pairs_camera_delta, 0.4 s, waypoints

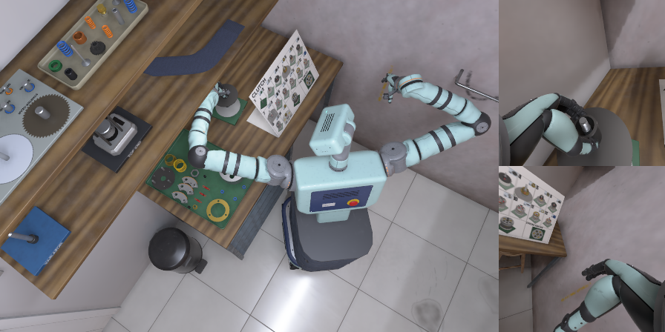R 572 -314 1409, 8 35 93, -9 -93 35, 81, tips 13 -10 103, 18 89 104, 3 89 105. L -122 -354 1624, 47 13 88, 39 85 -34, 33, tips 13 -16 104, 20 -61 105, 5 -62 105. Base. Camera 2351, -8 -35 -93

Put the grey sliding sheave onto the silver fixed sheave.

R: position x=+0 y=+0 z=+0 rotation rx=-0.1 ry=+0.0 rz=+0.0 thumb thumb_x=+0 thumb_y=+0 thumb_z=+0 | L: position x=+1 y=+7 z=+16 rotation rx=-0.4 ry=-0.4 rz=+0.2 grip=-15 thumb thumb_x=+2 thumb_y=-20 thumb_z=-5 index index_x=-1 index_y=+9 index_z=-2 middle middle_x=+0 middle_y=+11 middle_z=-3 | base forward=+0 left=+0 turn_left=+0.0
